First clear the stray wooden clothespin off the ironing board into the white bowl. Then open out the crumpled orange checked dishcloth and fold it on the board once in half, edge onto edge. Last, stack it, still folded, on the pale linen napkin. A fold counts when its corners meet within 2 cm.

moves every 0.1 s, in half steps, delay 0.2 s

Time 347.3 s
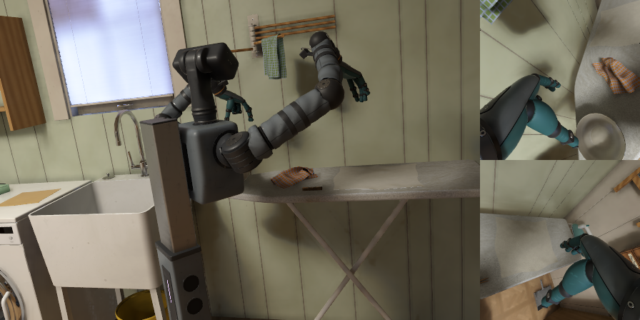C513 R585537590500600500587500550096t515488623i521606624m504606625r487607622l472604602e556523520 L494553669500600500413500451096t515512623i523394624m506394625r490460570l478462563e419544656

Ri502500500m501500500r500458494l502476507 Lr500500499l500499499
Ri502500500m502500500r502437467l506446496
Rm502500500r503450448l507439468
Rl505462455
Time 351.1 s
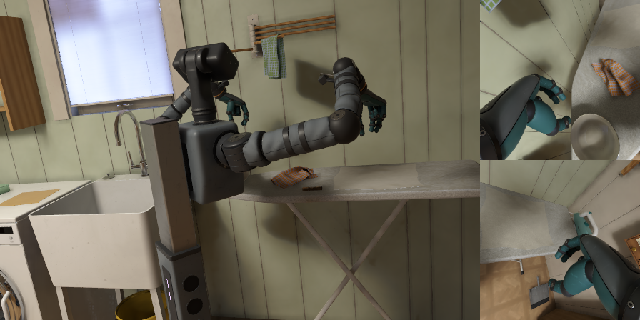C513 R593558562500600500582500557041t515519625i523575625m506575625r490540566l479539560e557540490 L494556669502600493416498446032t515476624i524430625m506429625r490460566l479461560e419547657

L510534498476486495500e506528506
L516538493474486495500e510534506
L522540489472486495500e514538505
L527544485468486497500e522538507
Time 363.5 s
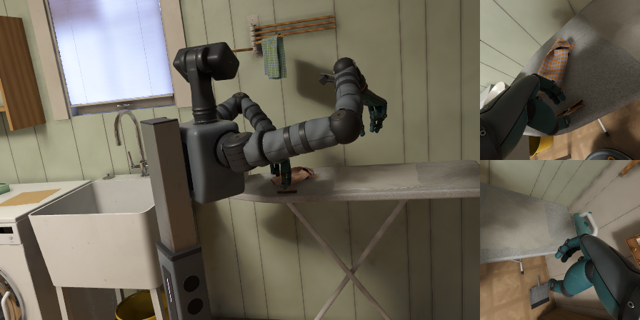C513 R594558561500600500582500557041t515519625i523575625m506575625r490540566l479539560e557540490 L531608611499600500476500403029t515475624i524431625m507431625r490460566l479461560e497532640

L496516502
L496514502
L498508500
hold
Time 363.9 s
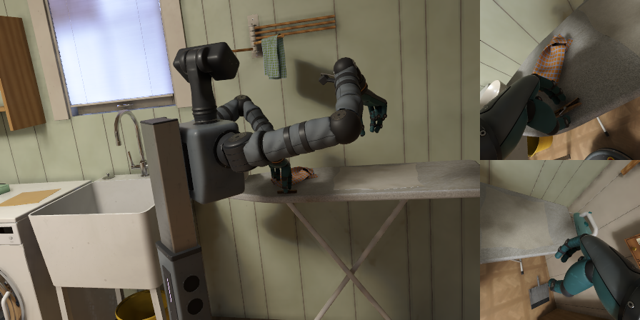C513 R594558561500600500582500557041t515519625i523575625m506575625r490540566l479539560e557540490 L531612611499600500476500403029t515475624i524431625m507431625r490460566l479461560e499535639

hold
Lt500498500i500501500m500502500
Lt500496500i500504500m500504500
Lt500495500m500504500
Li500504500m500505500
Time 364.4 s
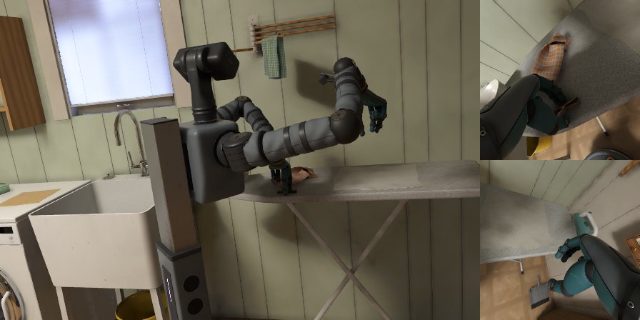C513 R594558561500600500582500557041t515519625i523575625m506575625r490540566l479539560e557540490 L531613611499600500476500403027t514475624i524432625m507432625r490460566l479461560e499536639

Lt500496500i500504500m500505500
Lt500496500i500504500m500505500
Lt500496500i500504500m500505500
Lt500495500i500504500m500505500
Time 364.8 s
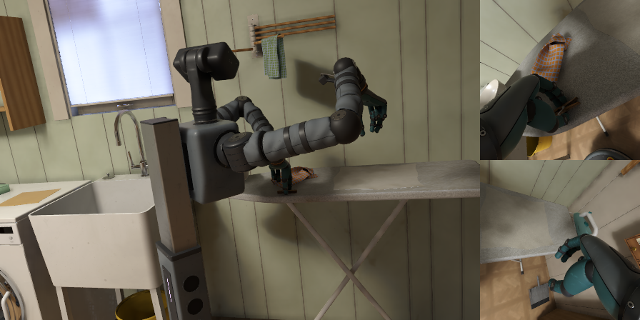C513 R594558561500600500582500557041t515519625i523575625m506575625r490540566l479539560e557540490 L531613611499600500476500403017t515470624i524437625m507438625r490460566l479461560e499536639

Lt500495500i500504500m500505500
Lt500494500i500504500m500505500
Lt500499499i500505500m500500499
Lt501493498i500501499m499503498
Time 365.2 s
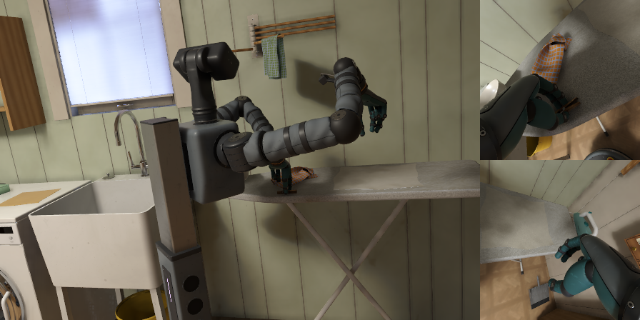C513 R594558561500600500582500557041t515519625i523575625m506575625r490540566l479539560e557540490 L531613611499600500476500403010t515467625i524442625m507443626r490460566l479461560e499536639

Lt501487496i499504498m499506497r500499498l500500498
Lt502480493i498506497m499508496r500500497
Li498507497m499508496r500500497l501500497
L496496500i498508497r500500497
